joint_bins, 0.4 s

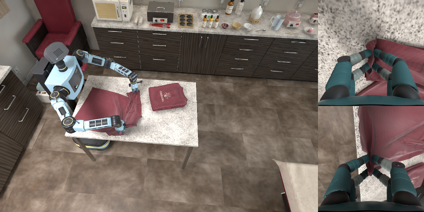R joints 94 57 -95 73 -72 85 102, 546 -332 186, -1 27 -96, -5 96 27, 1, tips 19 -9 129, 19 8 129, -19 8 129, -19 -7 129. L joints 51 23 -52 70 -130 94 -32, 555 174 26, 0 0 -100, 43 -90 0, 1, tips 19 11 128, 19 -6 127, -19 -8 128, -19 9 128. Torso joints 702. Base. Camera 889 -1010 1540, -4 56 -83, 100 9 1

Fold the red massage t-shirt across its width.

125 130 131 126 135 127 122 0 128 128 128 128 128 128 128 128 128 128 128 128 128 128 128 128 128 128 128 0 128 128 128 128 128 128 128 128 128 128 128 128 128 128 128 128
